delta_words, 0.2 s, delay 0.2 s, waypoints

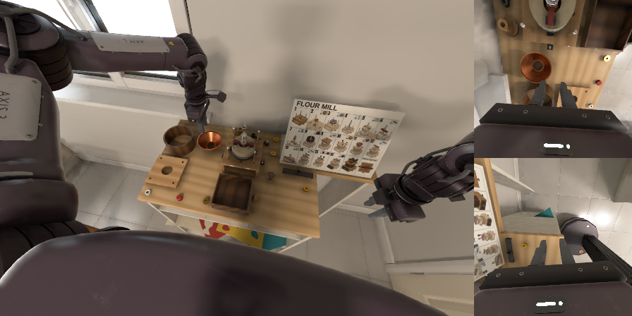R 398 507 157, 0 100 0, -5 0 -100, 26. L -135 497 483, 0 100 0, -18 0 -98, 28. Base. Head 12 56. Camera 719, 0 83 56, 100 0 0

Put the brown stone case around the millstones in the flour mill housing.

R left 1 up 1 L left 85 down 42 away 9 ccw 6 B500500500 E498500
